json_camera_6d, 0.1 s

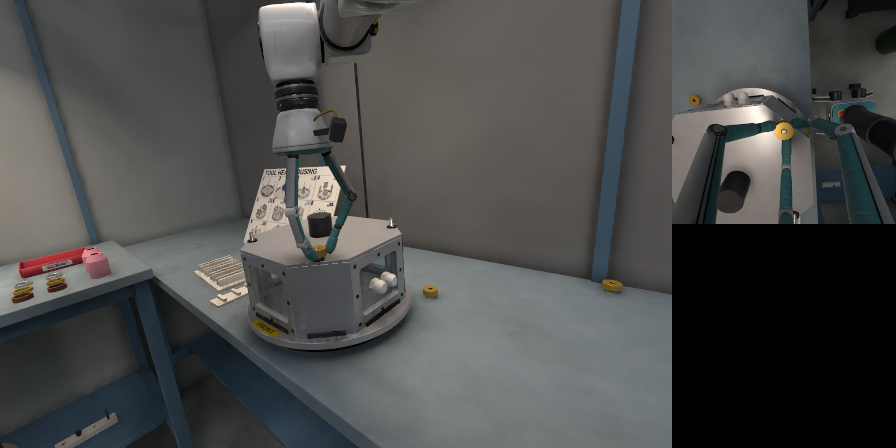R -31 38 476, 10 96 25, -98 14 -12, 23, tips 0 -19 198, 18 7 199, -11 11 198. Base. Camera 328, -10 -96 -25
{"arm": {"position": [-0.031, 0.038, 0.476], "rotation": [0.154, 0.233, -0.960, -0.983, 0.138, -0.124], "gripper": 0.023, "thumb": [0.000, -0.019, 0.198], "index": [0.018, 0.007, 0.199], "middle": [-0.011, 0.011, 0.198]}, "base": [0.000, 0.000, 0.000]}

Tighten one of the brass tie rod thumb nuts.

{"arm": {"position": [-0.031, 0.038, 0.475], "rotation": [0.017, 0.250, -0.968, -0.995, 0.103, 0.010], "gripper": 0.008, "thumb": [0.001, 0.004, 0.190], "index": [-0.018, -0.003, 0.184], "middle": [0.008, -0.017, 0.185]}, "base": [0.000, 0.000, 0.000]}
